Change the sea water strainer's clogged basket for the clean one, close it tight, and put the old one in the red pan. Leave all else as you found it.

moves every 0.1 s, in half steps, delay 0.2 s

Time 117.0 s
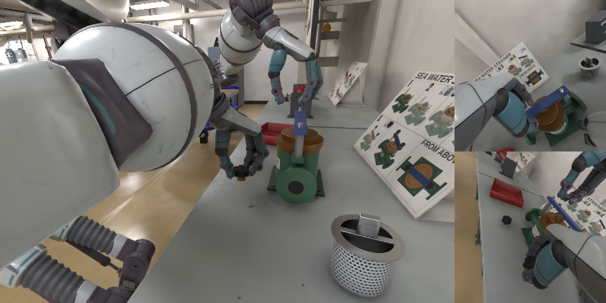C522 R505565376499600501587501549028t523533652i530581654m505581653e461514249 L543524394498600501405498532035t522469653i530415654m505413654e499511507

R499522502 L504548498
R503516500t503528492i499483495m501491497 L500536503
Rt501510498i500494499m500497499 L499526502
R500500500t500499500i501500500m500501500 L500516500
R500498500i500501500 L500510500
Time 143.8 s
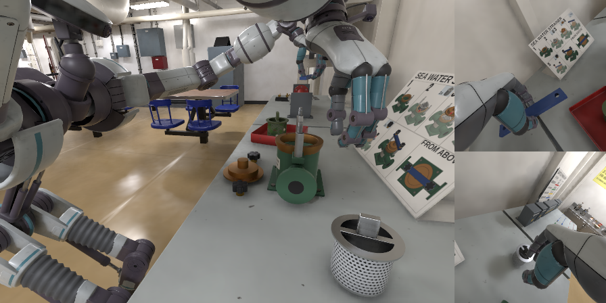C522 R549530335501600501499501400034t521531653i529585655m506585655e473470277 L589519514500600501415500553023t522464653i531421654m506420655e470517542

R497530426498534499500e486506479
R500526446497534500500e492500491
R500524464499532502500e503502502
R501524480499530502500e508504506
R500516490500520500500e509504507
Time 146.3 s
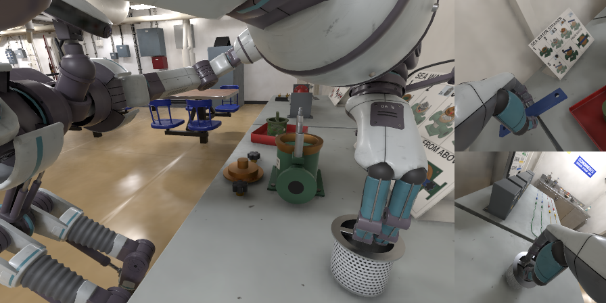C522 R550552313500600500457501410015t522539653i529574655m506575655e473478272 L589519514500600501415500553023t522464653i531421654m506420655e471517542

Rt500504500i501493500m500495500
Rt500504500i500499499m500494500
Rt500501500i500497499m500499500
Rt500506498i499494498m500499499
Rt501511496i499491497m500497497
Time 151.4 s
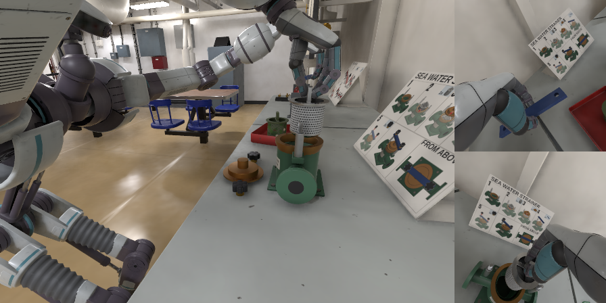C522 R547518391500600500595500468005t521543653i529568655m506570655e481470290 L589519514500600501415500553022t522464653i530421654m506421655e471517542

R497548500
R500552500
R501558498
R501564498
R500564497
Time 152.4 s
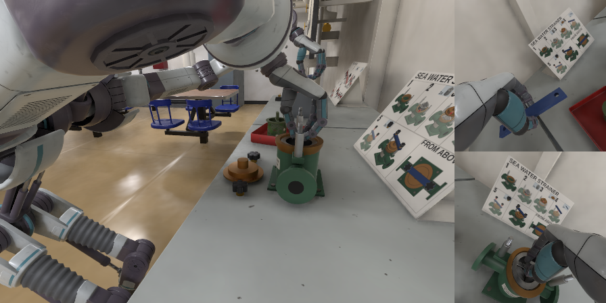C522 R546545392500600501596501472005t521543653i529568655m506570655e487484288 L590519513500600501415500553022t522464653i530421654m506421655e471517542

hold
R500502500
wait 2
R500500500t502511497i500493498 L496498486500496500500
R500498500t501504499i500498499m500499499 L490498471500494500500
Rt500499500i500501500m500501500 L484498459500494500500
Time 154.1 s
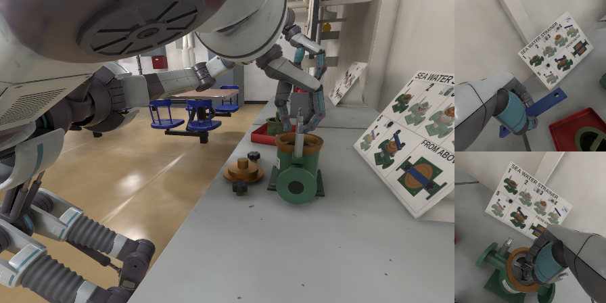C522 R541537393500600501597500477022t521535653i529578655m506579654e484480286 L578520482500600501409499542022t522464653i530421654m506421655e469519544

R402506527500478500500t500493500 L475500429500494500500e514496488
R410524523499478502500t500497500 L477502433500494500500e514498488
R425538520500478503500 L480498438500494500500
R445554515500478503500e507524495 L483500448499494502500m500508496
R465564508500478503500t500501500e506532489 L485500455499494502500
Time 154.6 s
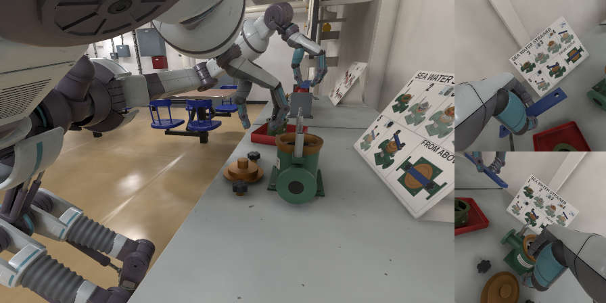C522 R517540399501600500600499496047t521524653i529592655m506591654e483480284 L571521463500600500407500537022t522464653i530421654m506421655e472518541

R481560505500478503500e505536484 L486498466500492500500
R490550503502478501500e501534483 L488496473500492500500
R494538501501478498500e498530480 L490496477500494500500
R494532501500480500500 L491500480500496500500
R497518500502488501500 L496498486
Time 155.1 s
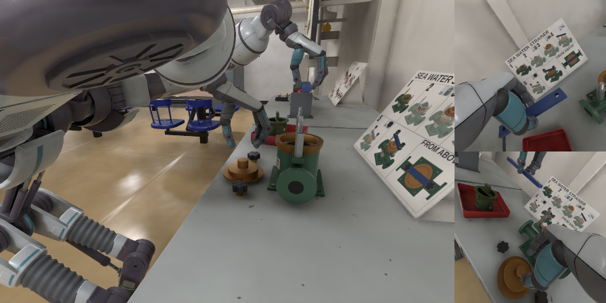C522 R510554401499600500599500516047t521525653i529592655m506592654e484488281 L568521454500600500405500531022t522464653i530421654m506421654e475517539

R500508500 L498496496500498500500
R500500500
L497496500
R498502499
R498518499
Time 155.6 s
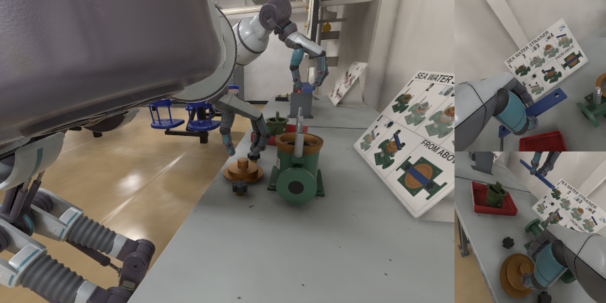C522 R509558402499600501597501524046t521525653i529592655m506592654e483491279 L567522451500600500404500529022t522464653i530421654m506421654e475517538

R498534499 L500496500
R499538502
R499534502
R499526502
R498520499
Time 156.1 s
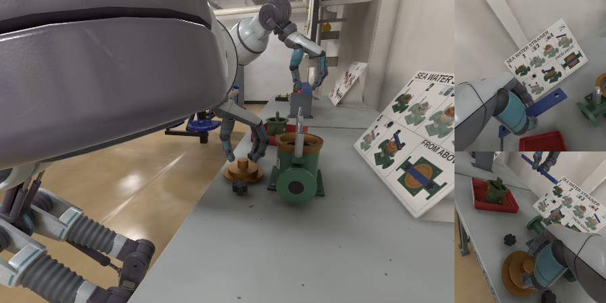C522 R509564402499600501597501523046t521525653i529592655m506592654e485495279 L567522451500600500404500529022t522464653i530421654m506421654e475517538

hold
hold
hold
Rt500503500i500496500m500497500
Rt500507500i500492500m500493500
Rt500510500i500489500m500490500
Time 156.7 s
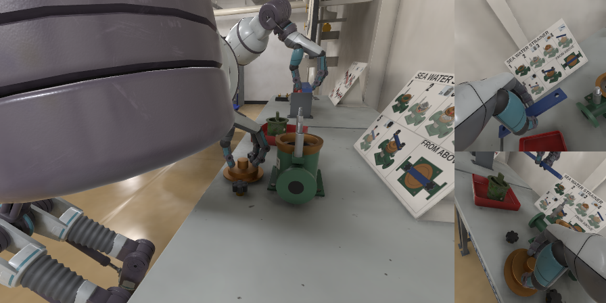C522 R509567402499600501597500523046t521525653i530591655m506591654e486497279 L567522451500600500404500529022t522464653i530421654m506421654e475517538

Rt500511500i500488500m500489500
Rt500511500i500488500m500489500
Rt500498500i500493500m500495500 Lt501480494m500507498
R500502500t501506498i500493498m500498499
R497500500t502522493i500485494m500494497
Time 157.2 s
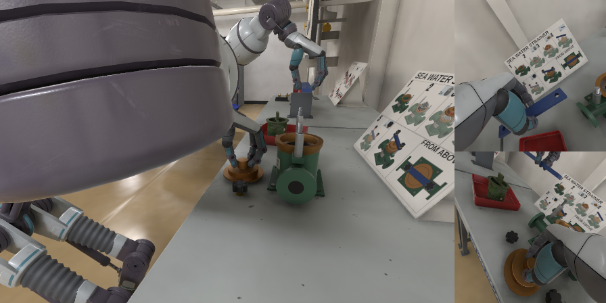C522 R509567402500600501597500523025t521533654i530579656m506578655e486497279 L567522451500600500404500529022t522464653i530421654m506421654e475517538

R496492499t504537486i500477490m500490495
R497482500t504537486i499477490
R497470500i498477491m501489495
R497456500t505537485i498476490e490468500
R500440497i499475490
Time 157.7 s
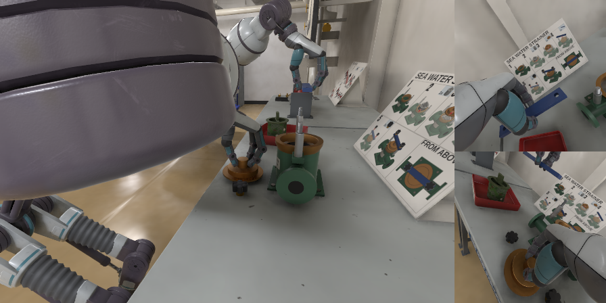C522 R509565402499600501597501523021t521536653i530577655m505577654e485496279 L567522451499600500404499529022t522464653i530421654m506421655e475517538

R504428498
R508420496
R511412496
R515402494e475452493
R521396493e474450494
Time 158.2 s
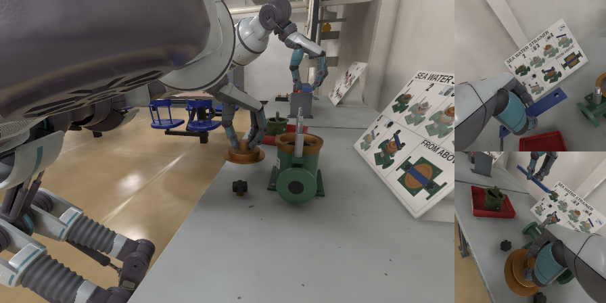C522 R511548401499600501597501523021t521536653i529578655m505578654e481486278 L567522451499600500404500529022t522464653i530421654m506421655e475517538

R534408489e479466494
R557430484e488486493
R576458479e495500493
R587476477e501508498
R584488478e504514495
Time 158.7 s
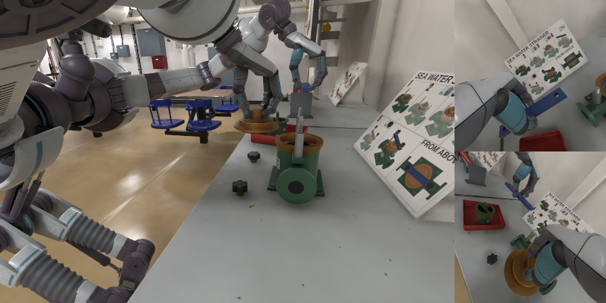C522 R522529397499600501597501523021t521536653i529578655m505578654e477480276 L567522451500600500404500529022t522464653i530421654m506421655e475517538

R574492477e504514495
R559494481e504512498
R548496485e504510501
R536500490e504508501
R526504493t504536486m501488494e503506500
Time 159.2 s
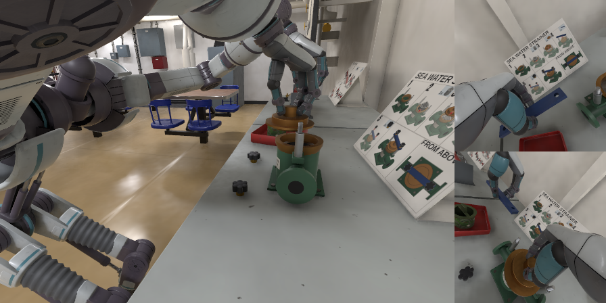C522 R541528392498600501597501523021t521536653i529578655m505578654e478484275 L567522451500600500404500529022t522464653i530421654m506421655e475517538

R514504496e502502501
hold
R498494499
hold
hold
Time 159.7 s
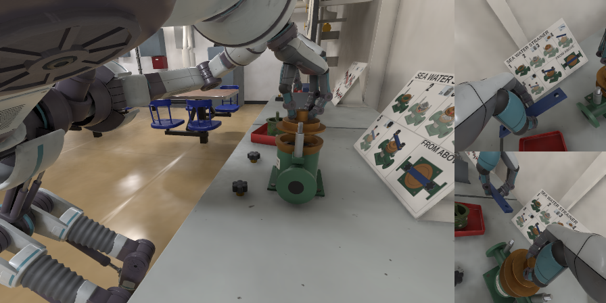C522 R545530391499600501597501523021t521536653i529578655m505577654e479485275 L567522451499600500404500529022t522464653i530421654m506421655e475517538

R498502503
R498512503
R498518503
R497518500
R497518500
R497516500
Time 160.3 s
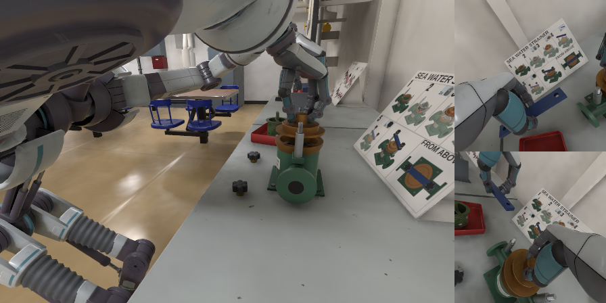C522 R545534392499600501597501523021t521536653i529578655m505577654e480487275 L567522451499600500404500529022t522464653i530421654m506421655e475517538

R497514500
R497510500
hold
hold
R499502502t502519495i500487496m501494498
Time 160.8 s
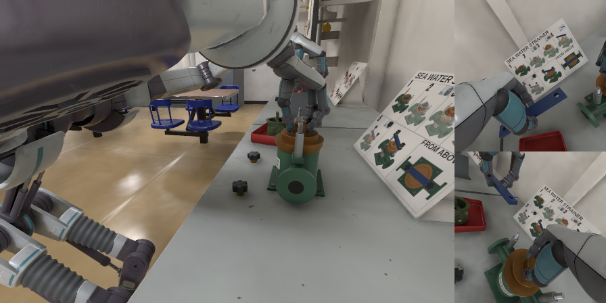C522 R545538392499600501597500523021t521536653i529578655m505577654e480489275 L567522451500600500404500529022t522464653i530421654m506421655e475517538

Rt500499500i500499500m500499500
Ri500501500m500501500
hold
R498502499t500500499i500501500m500501500
R498496499
R500478500t500496500i500505500m500504500
R499454502t500497500m501504499
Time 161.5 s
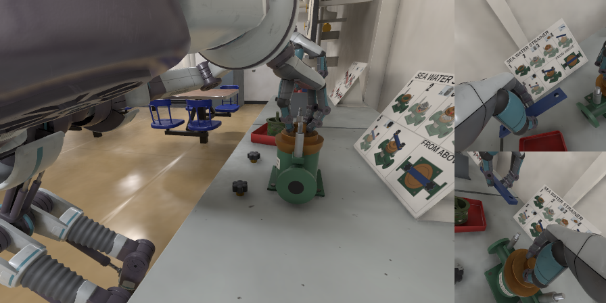C522 R545538392499600501597501523027t521533652i530580655m504580655e480489275 L567522451500600500404500529022t522464653i530421654m506421655e475517538

R494436501500504500500t501495501i500506500m501506500e489460507
R484432495500508500500t501494500i500507499m501508500e486460504 L497496498
R460444483500508500500t500492501i500509500m500509501e476466488 L491496483
R434466470500508500500t500492500i500509500m500509500 L486494460
R412492460500510500500 L479492440
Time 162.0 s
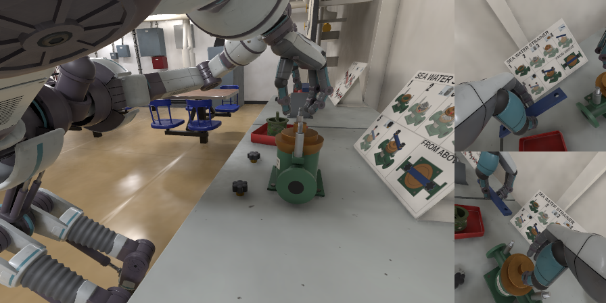C522 R541525391499600501598500520044t521525653i529590654m505590654e477482275 L566522450499600500404500529022t522464653i530421654m506421655e476517538

R401514454500510500500 L475492426
R406546461499510502500e464508456 L469494411500502500500e536486465
R420572469499510502500e475516464 L466494401e541482458
R436592477499510502500e489528476 L466494398e544482448
R444600481499508502500e500536484 L467494397e549484442
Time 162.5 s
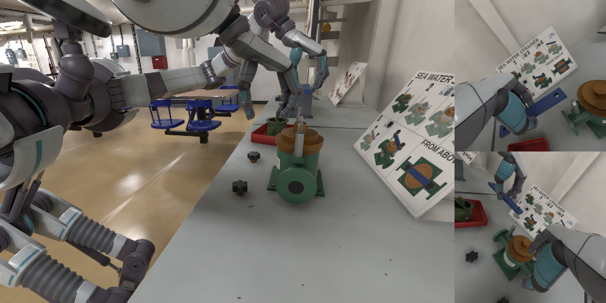C522 R519531381500600501599499511055t521520653i530596655m505596654e467482264 L559521430500600500404500529022t522464653i530421654m506421655e483515530

R453598483498508503500e504536488 L466492396502502501500e546480437
R461584484499510502500e506534492 L466490396e544480433
R470568489500510500500e508528496 L463490402e541482436
R479554494500508500500e510520503 L466496408e540486437
R488542498499508502500 L472502423e531486445
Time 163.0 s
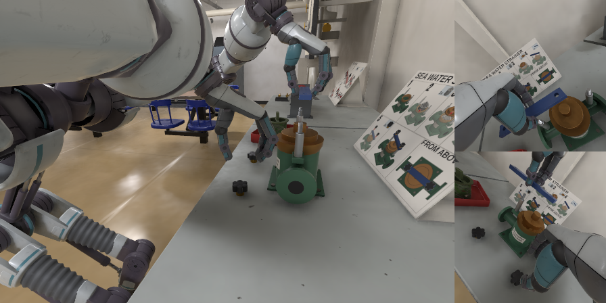C522 R507554377500600501600500502055t521520653i530596655m505596654e468491260 L551520404499600501405499530022t522464653i530421654m506421655e495510514

R494532501499508502500 L479508440
R497520500500506500500 L486516466
L493522484
L495522496
L496516499
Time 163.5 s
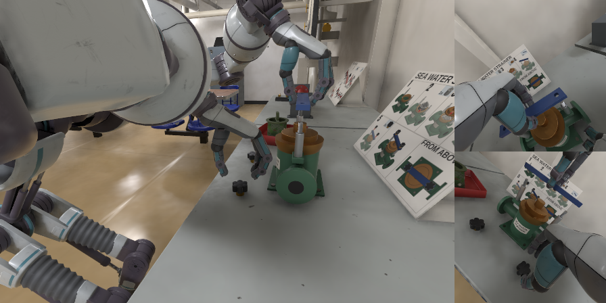C522 R506562376500600501600500496055t521520653i530596655m505596654e471494262 L546524390499600501405499530022t522464653i530421654m506421655e501510504

hold
L500500500
Lm500508496
hold
L499496502
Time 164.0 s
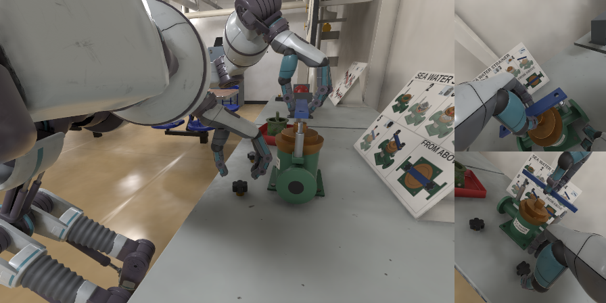C522 R506561376500600501600500497055t521520653i530596655m505596654e471494262 L545526390499600501405499530022t522464653i530421654m505421655e501512505

L497498500501500496500
L496500502503500493500
L497506500503500493500
L498510499
L500512500
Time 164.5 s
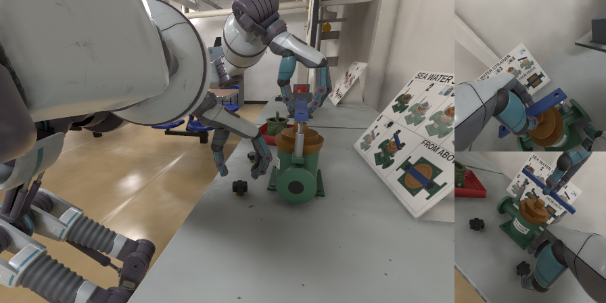C522 R506561376500600501600500497055t521520653i530596655m505596654e471494262 L545527390503600502405502530022t522464653i530421654m505421654e500512505

L502510501
hold
hold
hold
L497504500
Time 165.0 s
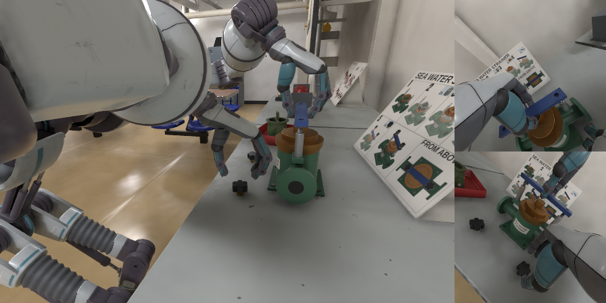C522 R506561376500600501600500497055t521520653i530596655m505596654e471494262 L545530390504600502405503530022t522464653i530421654m505421654e500513505

L497510500
L497514500
L500512500e499502502
L500512500e499502502
L500512500e499502502
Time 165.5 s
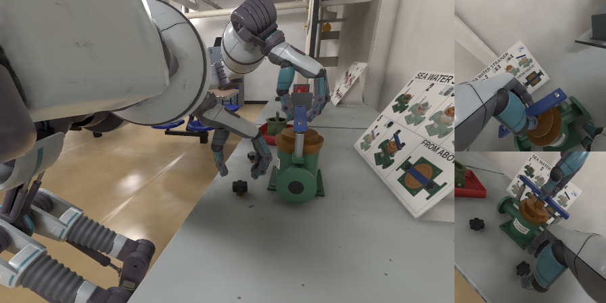C522 R506561376500600501600500497055t521520653i530596655m505596654e471494262 L545533390503600502405503530022t522464653i530421654m505421654e500515506

hold
hold
hold
L500500500t500485496i500509498m501506498
Lt500495499i500503499m500502499
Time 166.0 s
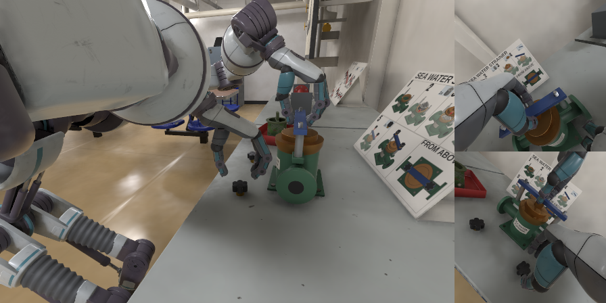C522 R506561376500600501600500497055t521520653i530596655m505596654e471494262 L545535390503600502405503530022t522464653i530421654m505421654e500515506

Lt500501500i500499500m500499500
hold
Lt500501500
L498496499i500499500m500499500
L498476499t500503500i500497500m500497500
L499456502t500501500i500498500
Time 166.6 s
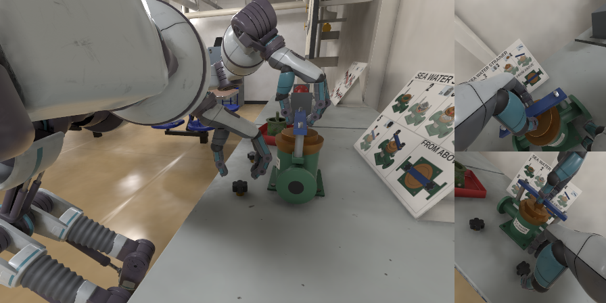C522 R506561376500600501600500497055t521520653i530596655m505596654e471494262 L545534390503600502405503530027t522466653i530419655m505419655e500515506

L493448509500504500500t500504500i500496500m500495500
L483456522499508502500t500507500i500493500m500493500
L466470549499512502500t500510500i500490500m500491500e470490547
L448486571500514503500t500510500i500490500m500491500e454500573
L439498582500516503500e443512587
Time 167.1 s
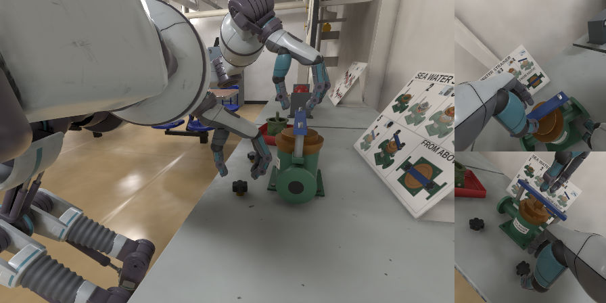C522 R506561376500600501600500497055t521520653i530596655m505596654e470494262 L541524395503600502406502535043t522474653i530410655m505410655e497511510

L440512578500516503500
L450540565500514503500m501499500
L460568553500514503500
L464590545499516504500
L468598543499516504500e435550566
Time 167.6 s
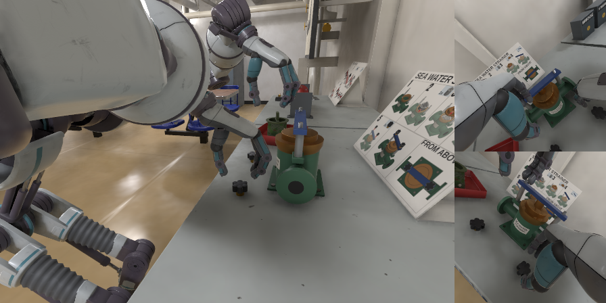C522 R506561376500600501600500497055t521520653i530596655m505596654e470494262 L528531413503600501412502547056t521480653i530404655m506404655e483518531

L472596539500514503500e438540555
L475584534500514503500
L480568525499516502500
L485556519498516503500
L491546511499514502500
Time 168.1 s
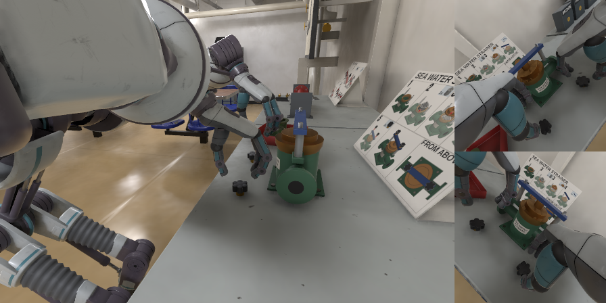C522 R506561376500600501600500497055t521520653i530596655m505596654e470494262 L520555423501600501420501561056t521480653i530404655m506404655e467529545

L496538505500514503500
L497522500
R500500500 L500508500
hold
hold
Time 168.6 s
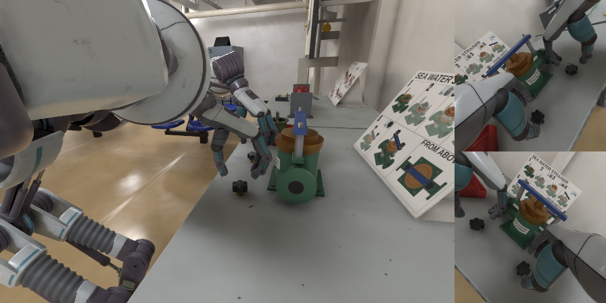C522 R506561376500600501600500497055t521520653i530596655m505596654e471494262 L519561424500600501425499566056t521480653i530404655m506404655e463533547

R500514500 L499514502
R502526501500502500500 L500528503
R502536501 L502538501
R502534501500502500500 L501534498
R500528500 L500530500
R500520500 L500522500
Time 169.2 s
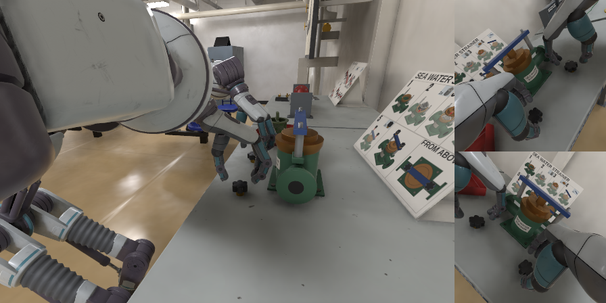C522 R506567377500600501600500496055t521520653i530596655m505596654e473498263 L519567424500600501425499566056t521480653i530404655m506404655e462536548

R499516502 L502518501
R500512500 L500514500e496498505
R500506500 L500508500
R500502500
hold
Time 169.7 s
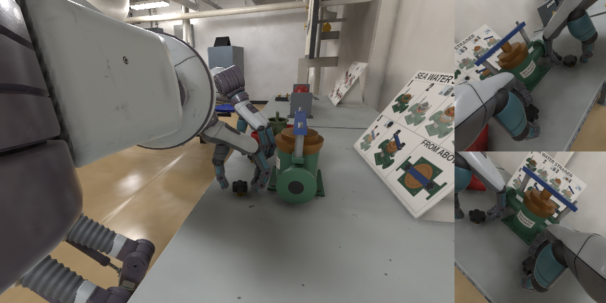C522 R506571377500600501600500495055t521520653i530596655m505596654e473500263 L519572424500600501425499566056t521480653i530404655m506404655e461536548

Rt500502500i500498500m501499500 Lt500498500i500502500m500502500
Rt500506500i500495500m501495500 Lt500494500i500505500m500506500
Rt500509500i500491500m500492500 Lt500491500i500508500m500509500
Rt500511500i500490500m500490500 Lt500489500i500510500m500510500
Rt500510500i500489500m500489500 Lt500489500i500511500m500510500
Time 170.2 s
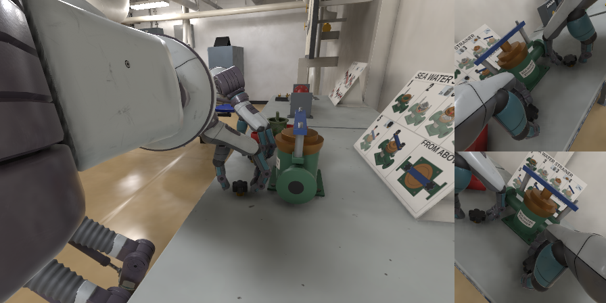C522 R506571377500600501600500495045t521526653i530591655m506591654e474500263 L519572424500600501425499566046t522475653i530409655m506410655e461536548

Rt500509500i500495500m500490500 Lt500490500i500510500m500505500
Rt500504499i500496499m500499499 Lt500501500i500501500m500501500
Rt502519494i500487496m500496497 Lt501487496i499509497m500504498
Rt503533488i500478492m500491495 Lt503472491i499518494m500509496
Rt504537486i500475491m501488495 Lt504461486i499525491m500513495
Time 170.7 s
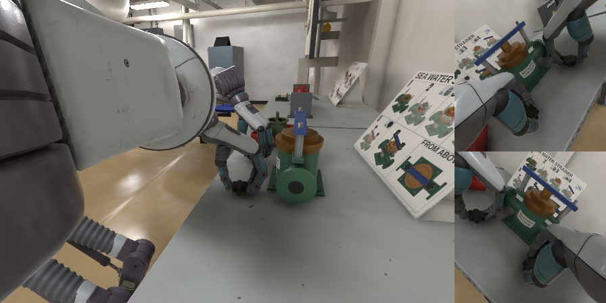C522 R506571377500600501600500495031t522532653i530584655m506584654e474500263 L519572424500600501425499566031t521468653i530416655m506417654e461536548

Rt503537487i499474491m501487496 Lt504463486
Lt504462486i500527491m501513495
Rt502531490i499478493m500489497
R500494500t502526492i500481495m500492498 L500494500
R500486500 L500488500
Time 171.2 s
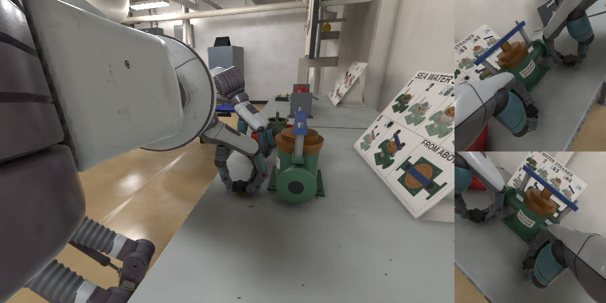C522 R506571377500600501600500495030t522533653i530583654m505583654e474500263 L519572424500600501425499566029t521467653i531417655m506418654e461536548

R500474500m501492497 L500476500
R501464498500498500500e488474496 L500464500500498500500
R506448499500490500500 L504448498500490500500
R511434499500480500500t501528492i499480494m501491497 L511434493500482500500
R524420496502470501500t502530490i499479493m501490496 L520418491500474500500
